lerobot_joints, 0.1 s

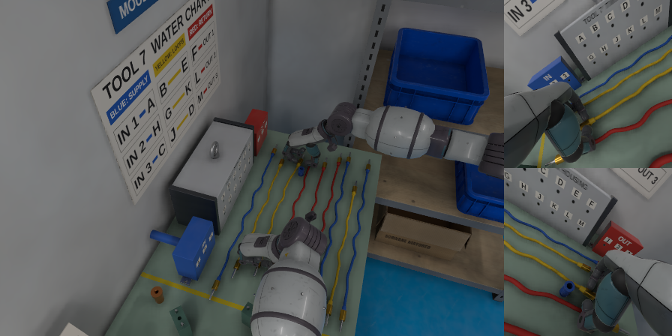R joints 38 42 -34 72 53 -48 -5, 764 -411 0, 0 0 -100, 97 25 0, 15, tips 24 28 133, 27 71 136, 8 54 93. L joints 50 24 -74 96 11 -86 87, 632 -3 0, 0 0 -100, -95 -32 0, 2, tips 24 -41 133, 27 -72 135, 8 -54 89. Torso joints 569. Base. Camera 317 415 961, 43 -53 -73, -78 -62 0
{"right_j1.pos": 38.4, "right_j2.pos": 41.9, "right_j3.pos": -33.9, "right_j4.pos": 71.7, "right_j5.pos": 53.4, "right_j6.pos": -48.4, "right_j7.pos": -5.0, "right_grip.pos": 12, "right_thumb_x.pos": 23.5, "right_thumb_y.pos": 27.8, "right_thumb_z.pos": 132.5, "right_index_x.pos": 27.2, "right_index_y.pos": 71.3, "right_index_z.pos": 136.0, "right_middle_x.pos": 8.1, "right_middle_y.pos": 54.3, "right_middle_z.pos": 92.5, "left_j1.pos": 49.5, "left_j2.pos": 23.8, "left_j3.pos": -73.9, "left_j4.pos": 96.2, "left_j5.pos": 10.7, "left_j6.pos": -86.3, "left_j7.pos": 87.1, "left_grip.pos": 2, "left_thumb_x.pos": 24.0, "left_thumb_y.pos": -40.9, "left_thumb_z.pos": 133.4, "left_index_x.pos": 27.0, "left_index_y.pos": -72.0, "left_index_z.pos": 135.4, "left_middle_x.pos": 8.4, "left_middle_y.pos": -54.4, "left_middle_z.pos": 89.5, "t1.pos": 568.9, "forward.pos": 0.0, "left.pos": 0.0, "turn_left.pos": 0.0}

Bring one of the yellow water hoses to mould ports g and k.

{"right_j1.pos": 38.2, "right_j2.pos": 41.8, "right_j3.pos": -33.9, "right_j4.pos": 71.6, "right_j5.pos": 53.3, "right_j6.pos": -47.7, "right_j7.pos": -5.2, "right_grip.pos": 11, "right_thumb_x.pos": 24.6, "right_thumb_y.pos": 28.1, "right_thumb_z.pos": 132.7, "right_index_x.pos": 28.2, "right_index_y.pos": 65.3, "right_index_z.pos": 136.0, "right_middle_x.pos": 8.1, "right_middle_y.pos": 53.8, "right_middle_z.pos": 93.4, "left_j1.pos": 49.7, "left_j2.pos": 23.8, "left_j3.pos": -73.9, "left_j4.pos": 96.1, "left_j5.pos": 10.7, "left_j6.pos": -86.3, "left_j7.pos": 87.0, "left_grip.pos": 0, "left_thumb_x.pos": 24.3, "left_thumb_y.pos": -45.9, "left_thumb_z.pos": 131.8, "left_index_x.pos": 28.0, "left_index_y.pos": -66.0, "left_index_z.pos": 132.4, "left_middle_x.pos": 8.4, "left_middle_y.pos": -54.4, "left_middle_z.pos": 85.5, "t1.pos": 568.5, "forward.pos": 0.0, "left.pos": -0.1, "turn_left.pos": 0.0}
